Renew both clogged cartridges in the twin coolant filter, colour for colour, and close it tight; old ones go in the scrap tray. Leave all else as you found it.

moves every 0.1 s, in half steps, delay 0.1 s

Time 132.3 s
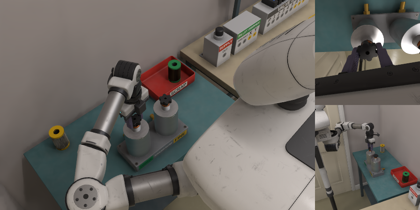C551 R471721413500600500569500572040e452676326

R500506500500606500500
R500506500500570500500
R500506500500530500500
hold
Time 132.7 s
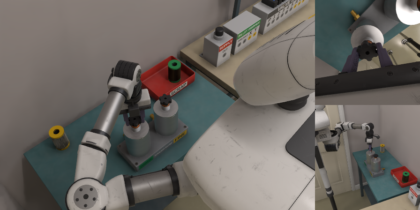C551 R471721413500600500598500521040e452676326

R500506500500502500500
hold
R500506500500502500515
R500506500500500500514
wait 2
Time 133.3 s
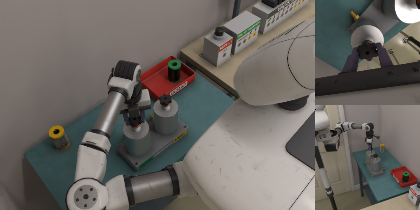C551 R471721413500600500598500520046e452677326

hold
hold
R500500500500476500500
R500500500500434500500
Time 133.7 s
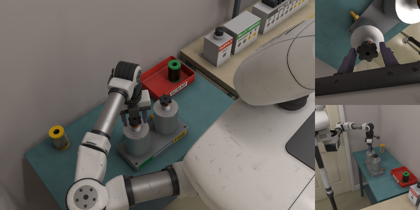C551 R471722413500600500598500520054e452677326

R500500500500400500500
R500500500500386500500
R500500500500384500500
R500498500500384500500
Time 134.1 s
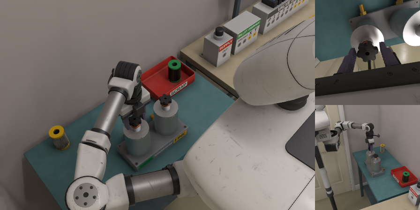C551 R471722414500600500570500571054e453673325

R500500500500386500500
R500500500500386500500
R500500500500384500500
R500500500500384500500
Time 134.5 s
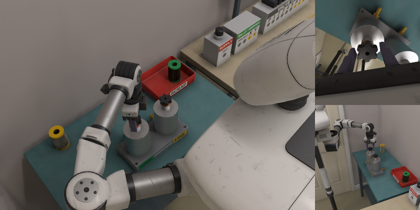C551 R471722414500600499498501600054e454667325

R500500500500384500500
R500500500500384500500
R500500500502384501500
R500500500502386501500
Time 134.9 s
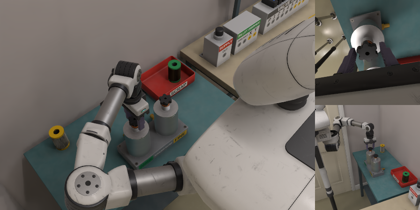C551 R471722414500600499433501574054e455661325

R500500500500386500500
R500498500501384498500e512470502
R500500500500384500500e501500498
R501500498500384500500
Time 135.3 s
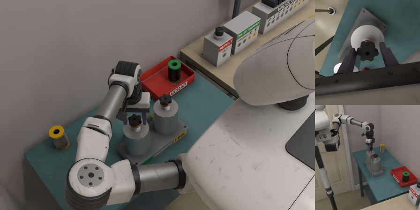C551 R471722414500600500400500493054e458653325

R500500500500386500500e500502500
R500500500500386500500e497508497
R500500500500384500500
R500500500500384500500e498502499
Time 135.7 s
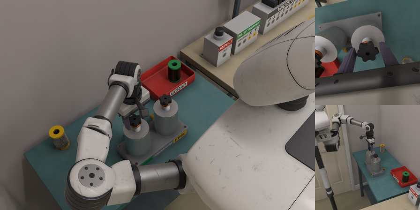C551 R471722413501600500435500424054e458655325

R500500500500384500500e500502500
R500500500500386500500e502496501
R500500500499384502500e498502499
R500500500500384500500
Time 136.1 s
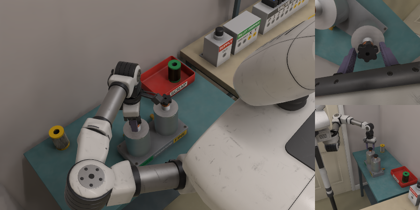C551 R471722413501600501500501400054e458654324

R500502500500408500500e503492500
R498500499500452500500
R500500500500486500500
hold
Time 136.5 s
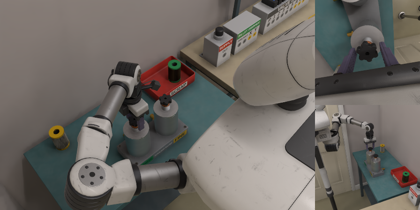C551 R471722413500600501566500425054e458653324

hold
R500500500500502500460
R500500500500500500460
R500500500500500500460
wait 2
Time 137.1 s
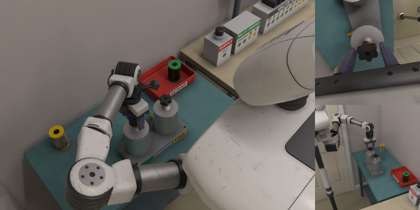C551 R471722413500600501566500425054e458653324

R500500500500500500460
R500500500500508500500
R500500500500544500500
R500500500500586500500
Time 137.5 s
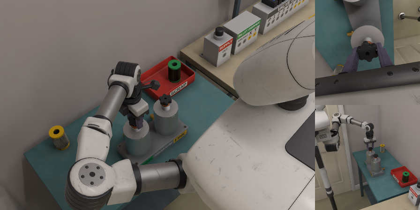C551 R471722413500600501565500424040e458653324

R500500500500610500500
R500500500500616500500
R500500500500616500500e487544503
R500500500500616500500
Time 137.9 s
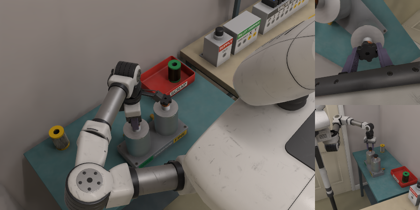C551 R471722413500600500503500400040e456659324

R500500500500616500500
R500500500500616500500
R502500501500614500500
R502500501500614500500
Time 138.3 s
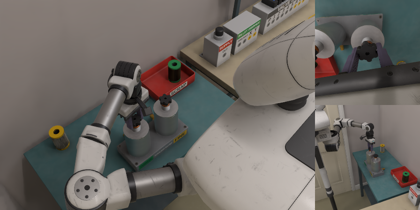C551 R471722413500600500430500429040e454666325

R500500500500616500500
R500500500500616500500
R500500500500616500500
R500500500500616500500e495534506
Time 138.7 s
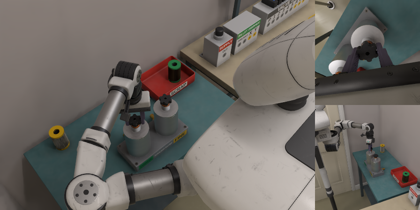C551 R471722413500600500400500491040e453671325

R500500500500616500500
R500500500500616500500e497520503
R502500501500616500500e501488498
R502500501500616500500
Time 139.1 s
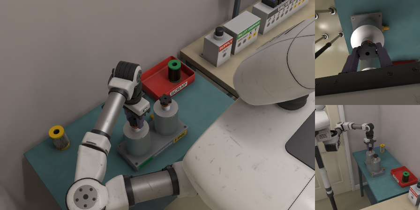C551 R471722414500600500431500573040e452677326

R502500501500616500500
R500500500500616500500
R500500500500616500500e502492501
R500500500500616500500e503480497
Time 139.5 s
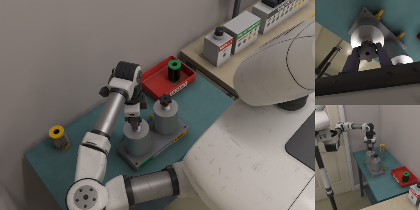C551 R471722414500600500505500600040e452678326

R500500500500614500500
R500500500500614500500
R502500501500616500500
R502502501500610500500
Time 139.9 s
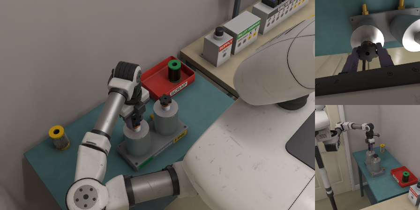C551 R471722413500600500575500566040e453677326

R502500501500572500500
hold
hold
R500500500500500500500
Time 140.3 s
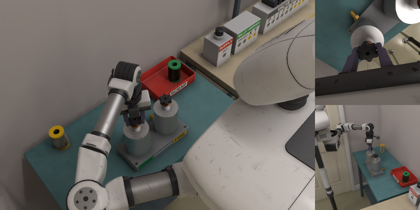C551 R471722413500600500598500520040e452680326

hold
hold
R502500501500500500514
hold
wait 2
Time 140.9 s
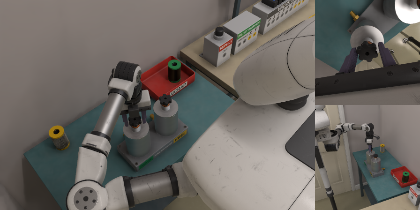C551 R471722414500600500598500519054e452680326

hold
hold
R498500499500476500500
R498500499500432500500
R500500500500398500500
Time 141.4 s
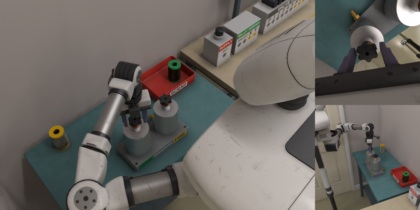C551 R471722413500600500595500530054e452679326

R500500500500386500500
R500500500500386500500
R500500500500386500500
R500500500500384500500
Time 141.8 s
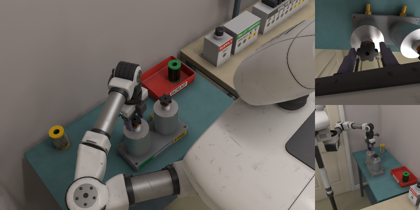C551 R471722414499600500546501589054e453675326

R500500500500384500500
R500500500500384500500
R500500500500384500500
R501500498501384498500
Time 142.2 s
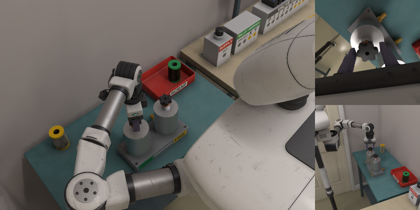C551 R471722414500600499468501595054e454669325

R501500498500384500500
R500500500500386500500
R500498500500386500500
R500498500500384500500
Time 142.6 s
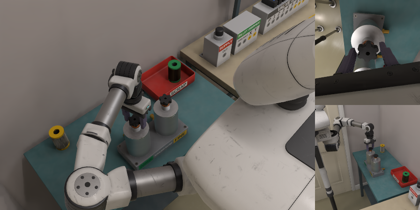C551 R471722414500600499410501543054e455663325

R500500500500384500500
R500500500500384500500
R500500500502386501500
R500500500502386501500e504494498
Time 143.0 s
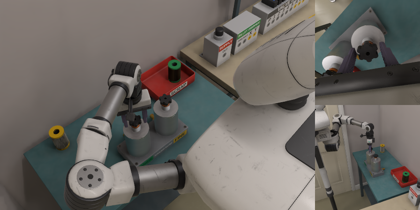C551 R471722413501600499404501474054e457655325

R500500500500384500500e498508499
R499500502500384500500
R498500499500384500500e500502497
R501500498500386500500e500502497
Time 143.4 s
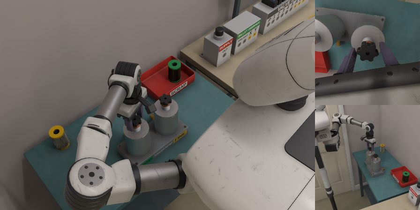C551 R471722413500600500461500408054e458653325

R500500500500384500500e498504499
R499500502500384500500e499502502
R500500503500384500500
R500500500500410500500e504486501
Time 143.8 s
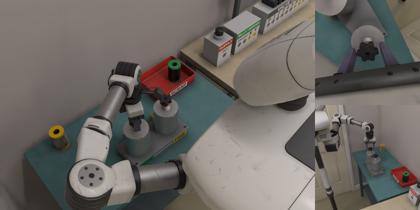C551 R471722413500600501540501408054e458654325

R500500500500452500500
R500500500
hold
hold
